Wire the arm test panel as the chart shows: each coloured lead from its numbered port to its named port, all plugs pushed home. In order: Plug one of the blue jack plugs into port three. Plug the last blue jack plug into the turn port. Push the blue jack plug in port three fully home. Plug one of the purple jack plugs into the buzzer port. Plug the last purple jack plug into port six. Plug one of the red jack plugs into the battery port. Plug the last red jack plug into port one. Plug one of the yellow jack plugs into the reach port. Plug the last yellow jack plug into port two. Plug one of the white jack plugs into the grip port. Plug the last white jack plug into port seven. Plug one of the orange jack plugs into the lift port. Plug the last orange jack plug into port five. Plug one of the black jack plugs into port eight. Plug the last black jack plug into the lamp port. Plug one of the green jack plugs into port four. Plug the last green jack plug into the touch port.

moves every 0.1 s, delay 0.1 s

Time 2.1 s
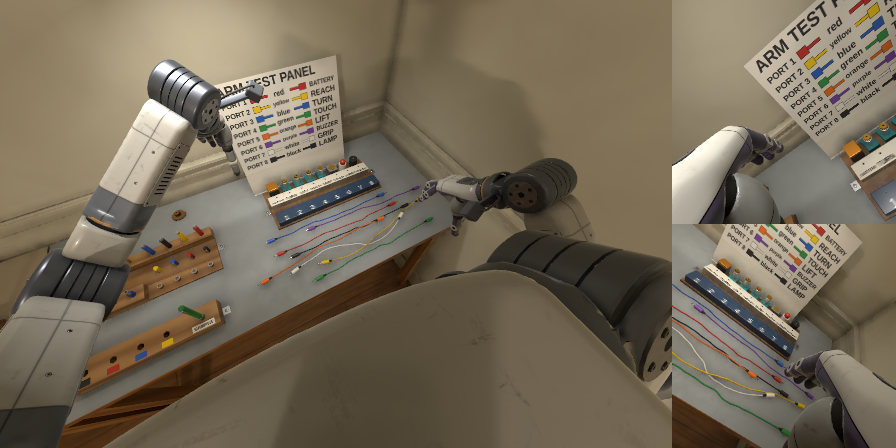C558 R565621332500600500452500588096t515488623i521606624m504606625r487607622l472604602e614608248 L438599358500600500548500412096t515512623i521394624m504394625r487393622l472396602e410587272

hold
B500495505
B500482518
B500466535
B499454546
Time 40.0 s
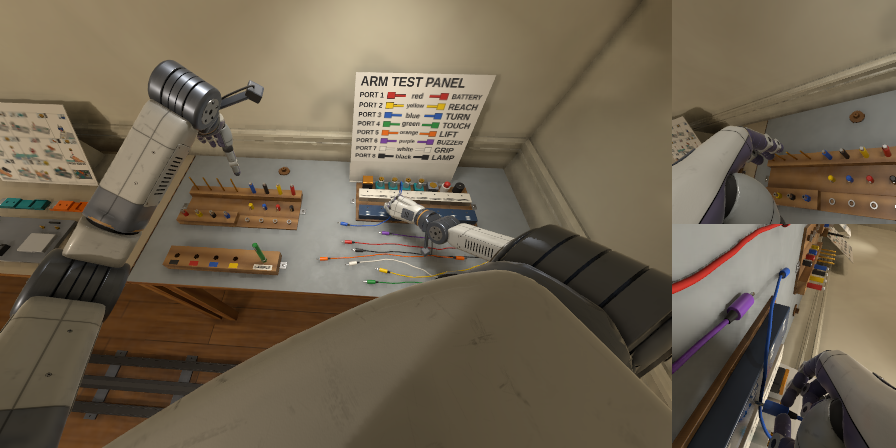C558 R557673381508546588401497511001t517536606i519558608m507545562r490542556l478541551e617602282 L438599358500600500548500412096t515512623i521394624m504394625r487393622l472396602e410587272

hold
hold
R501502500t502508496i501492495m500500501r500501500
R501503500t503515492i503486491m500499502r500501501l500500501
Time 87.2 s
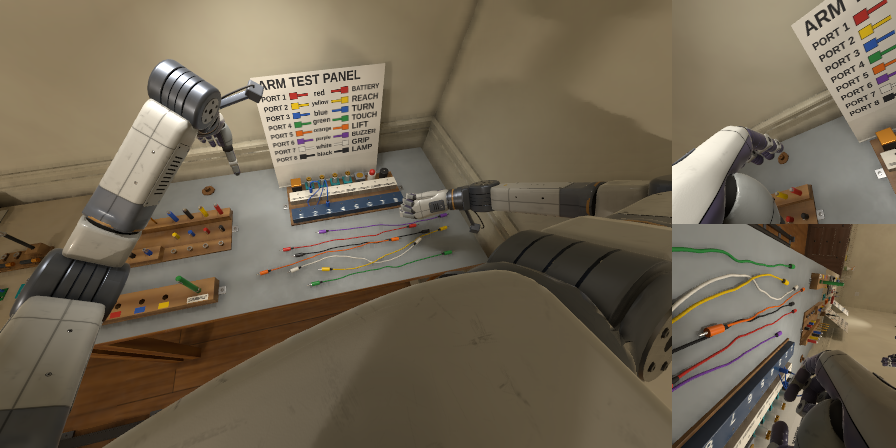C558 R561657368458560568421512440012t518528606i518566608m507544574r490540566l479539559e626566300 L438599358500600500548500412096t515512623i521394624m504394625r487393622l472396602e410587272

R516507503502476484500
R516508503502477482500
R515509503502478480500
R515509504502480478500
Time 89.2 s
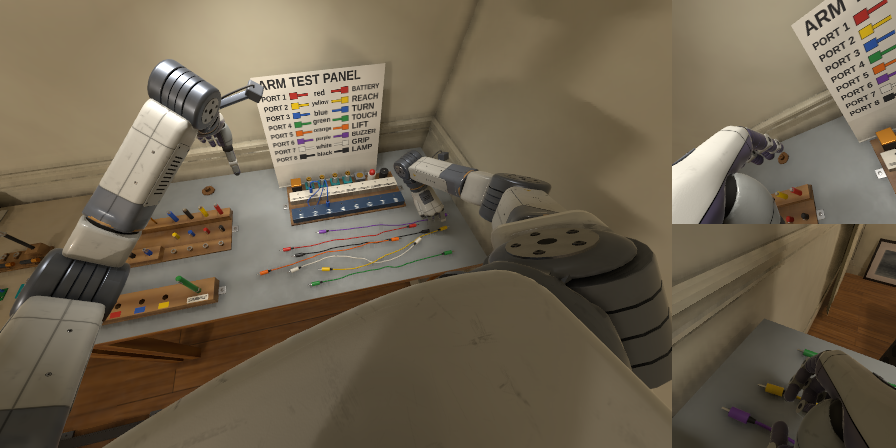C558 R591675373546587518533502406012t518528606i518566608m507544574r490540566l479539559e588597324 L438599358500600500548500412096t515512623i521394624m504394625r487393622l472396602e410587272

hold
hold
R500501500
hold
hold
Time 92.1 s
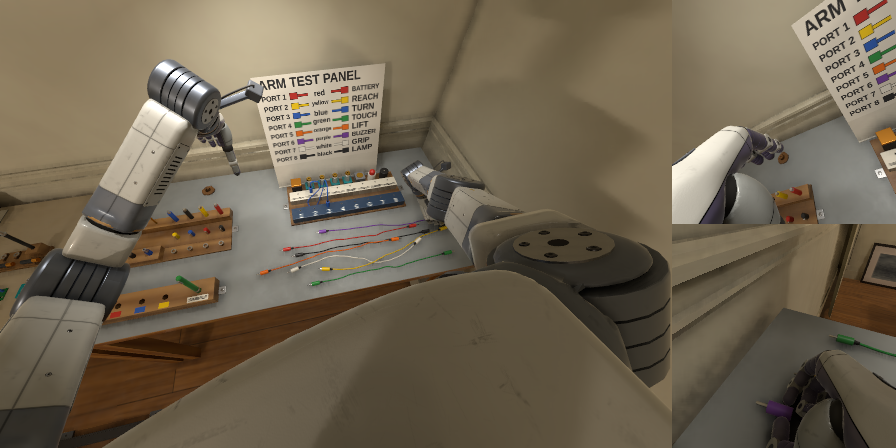C558 R602689377549586515529500404004t518533606i518560608m507544574r490540566l479539559e567602329 L438599358500600500548500412096t515512623i521394624m504394625r487393622l472396602e410587272

R500492499500501500500t500498500i499500500
R499484500502503503500t500501499i500499499m500500499r500500499l500500499
R497478500505507508500i500498498m500500497r500500497l501500497
R494471499508511513500t500503499i501497499
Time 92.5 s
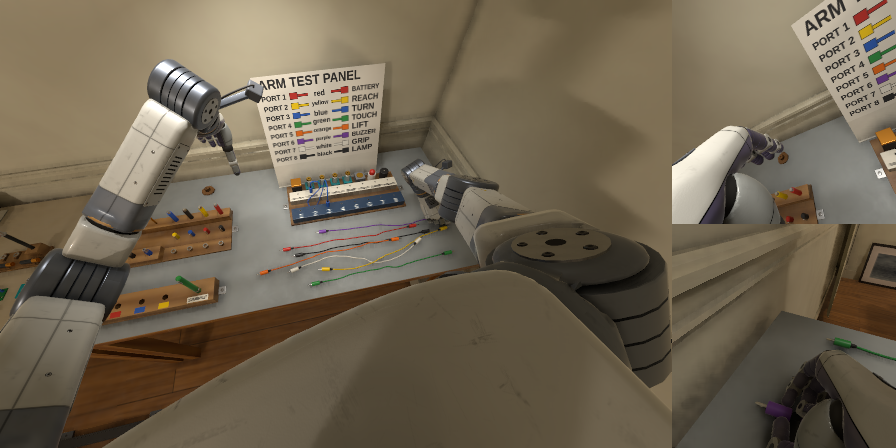C558 R602685377547587515527502404004t518533606i518558607m507544573r490540565l479539559e579599327 L438599358500600500548500412096t515512623i521394624m504394625r487393622l472396602e410587272

R491465498511516517500i501497499m500500497r500500497l501500497
R486459499512518520500t500503499i500496499m500500497r500500497
R481454500513518521500i500496498m500500497l500500498
R476452500513518521500t500504498m500500497r500500497l500500498e543473478
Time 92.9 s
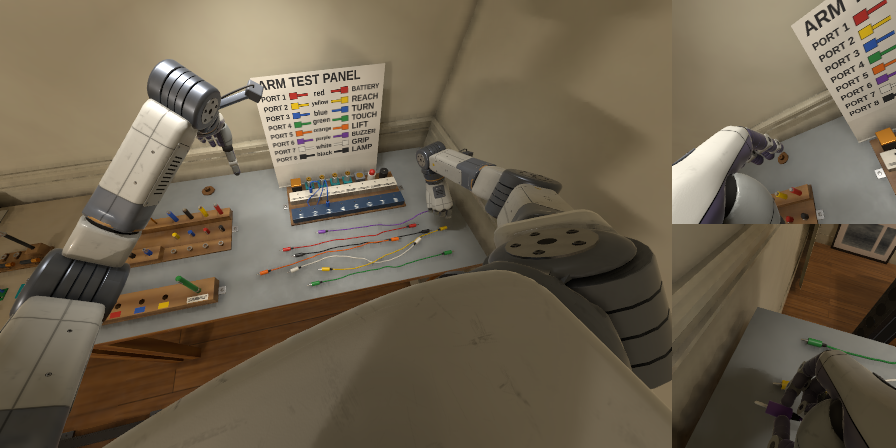C558 R598673377533593519507518402002t518534606i519557607m507544570r490540562l479539556e595592323 L438599358500600500548500412096t515512623i521394624m504394625r487393622l472396602e409587272

R474453500513519521500t501505498i501495498m500500497l500501498
R472454502513519522500m500500497r500501497l500501498
R470456505513519522500t500506498i501494498m500500497l500501498
R468460510513518522500i501494497m500500497
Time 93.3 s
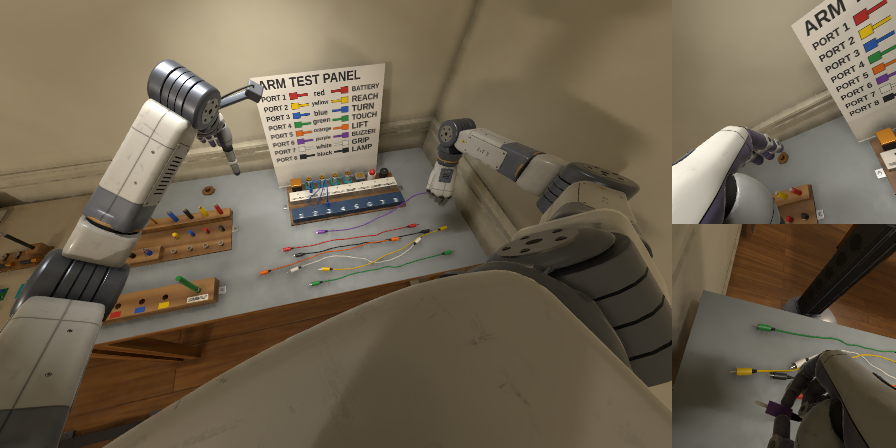C558 R586653377510594532472533410001t518534606i519557608m507544565r490540558l479540553e614578313 L438599358500600500548500412096t515512623i521394624m504394625r487393622l472396602e410587272

R467463516513518522500m500501498r499501499l500501499
R465471525513519522500
R465480532513519521500
R467495538513519522500t501507497r500501499l500501499
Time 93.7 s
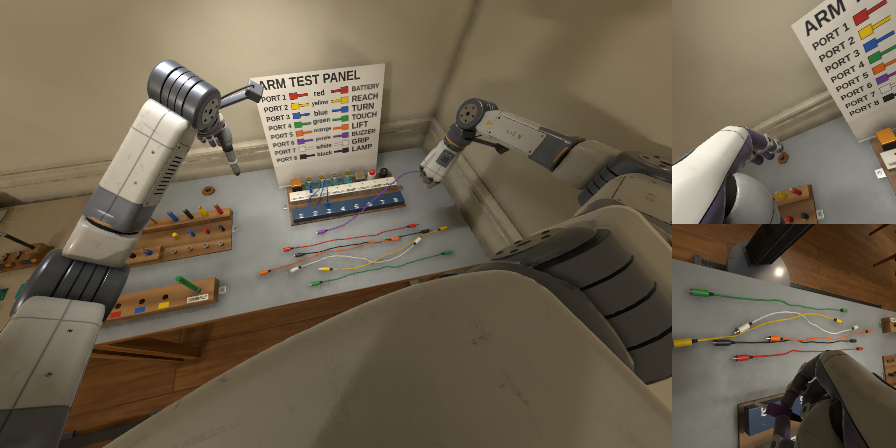C558 R572640385493588547442535426002t517534606i519557608m507545563r490541557l478541552e618573311 L438599358500600500548500412096t515512623i521394624m504394625r487393622l472396602e410587273

R470507541514518522500
R474520540514518521500
R477527538514519521500
R480534536514519521500
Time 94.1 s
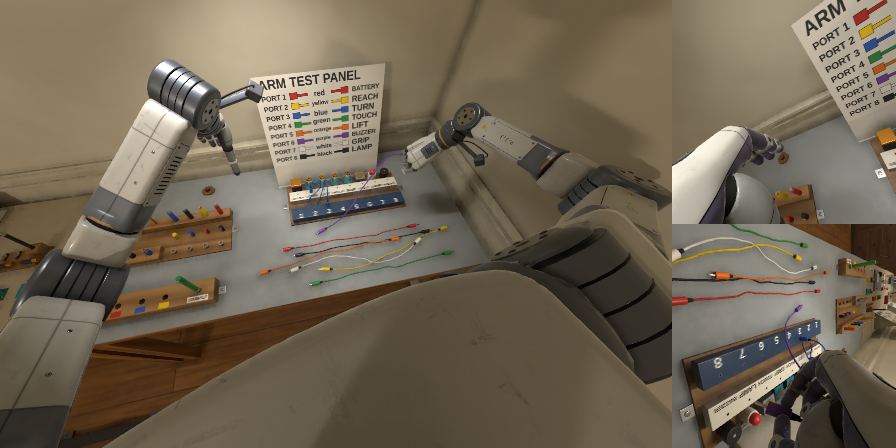C558 R559643400483575564418525449002t517534606i518557608m507545563r490542556l478542551e613586310 L438599358500600500548500412096t515512623i521394624m504394625r487393622l472396602e410587272

R484538534514519521500e468557491
R488537529513517519500
R492534523511516517500
R495527517509513513500
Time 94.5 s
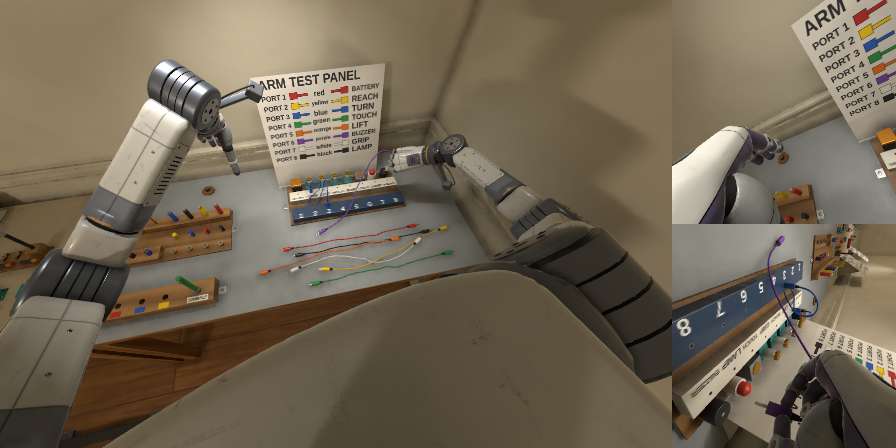C558 R553656413482558579404506473002t517534606i518557608m507545563r490542556l478542551e600606307 L438599358500600500548500412096t515512623i521394624m504394625r487393622l472396602e410587272

R497521512507510510500
R498512507505506505500t501505497i501494497r500501500
Rt501503498i501496498
R500501501t501503499i501497499m500500501r500500501l501499501
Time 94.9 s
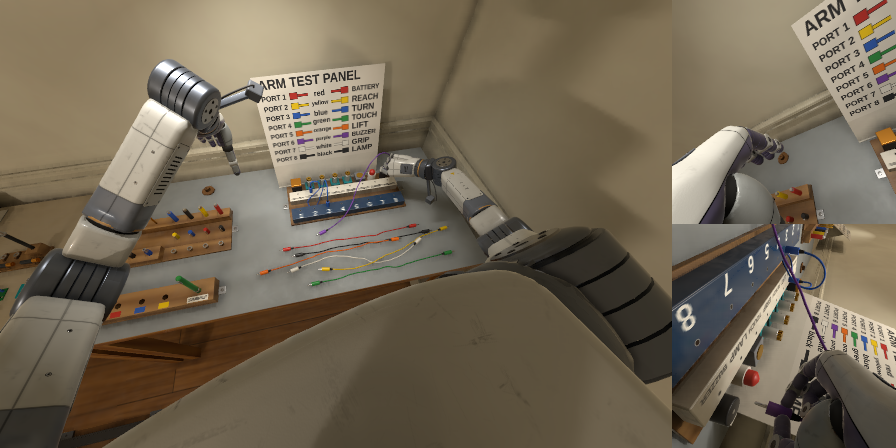C558 R551662417485550585401496485002t518534606i518557608m507545563r490543556l478542551e592612306 L438599358500600500548500412096t515512623i521394624m504394625r487393622l472396602e410587272

Rm500500502r500499502l501499502
Rm500499503r500499502l501499502
R500502500500500501500r500500502l500500502
R500508501502501502500
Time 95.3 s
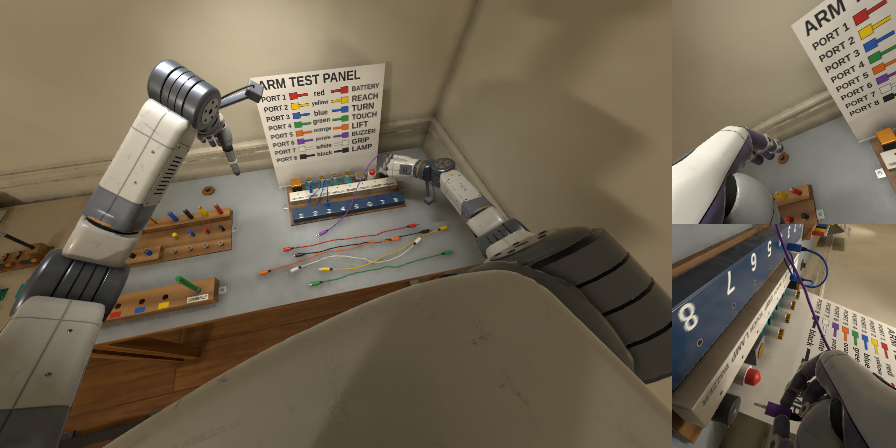C558 R551662418485550586401497485002t518534606i519557608m507544565r490542558l479541553e592613306 L438599358500600500548500412096t515512623i521394624m504394625r487393622l472396602e410587272

R501515502503502503500
R500520502
R500519501
R499514501
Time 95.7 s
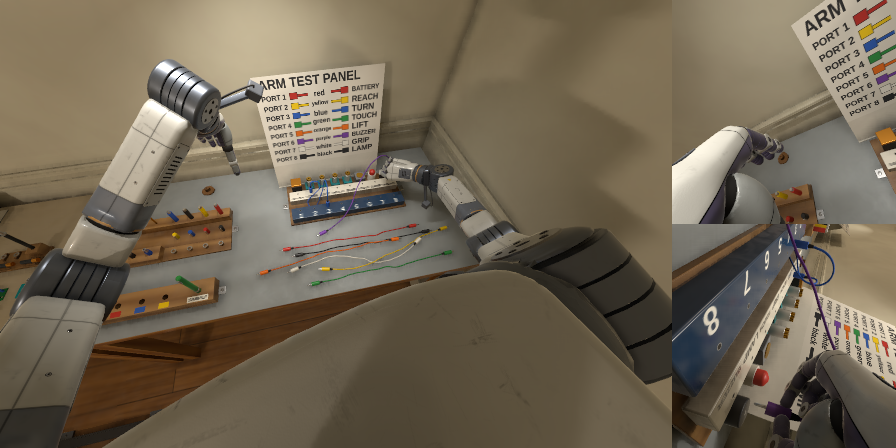C558 R552668418485547587401494486002t518534607i519557608m507544566r490542559l478541554e586616307 L438599358500600500548500412096t515512623i521394624m504394625r487393622l472396602e410587272

R500509500
R500506500
R501505500
R501504499
